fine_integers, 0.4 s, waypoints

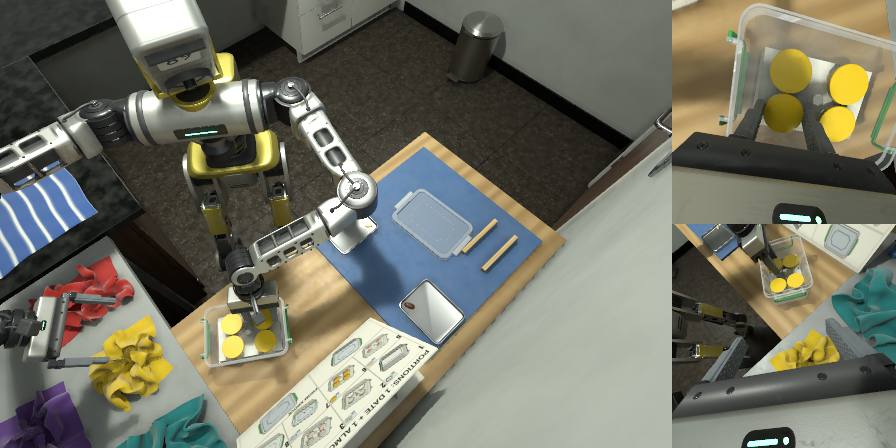R 511 -226 199, -1 71 -71, 100 1 0, 110. L 499 70 46, 31 1 -95, 1 -100 0, 52. Base. Camera 725 230 960, -45 6 -89, 15 99 -1
51055,-22640,19872,-17480,-17686,-7251,11000,49864,7000,4616,-30977,-117,-4931,5202,0,0,0

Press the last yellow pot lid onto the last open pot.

51049,-22638,19887,-17480,-17687,-7255,11000,49868,6977,5404,-30975,-114,-4945,4202,-19,4,5
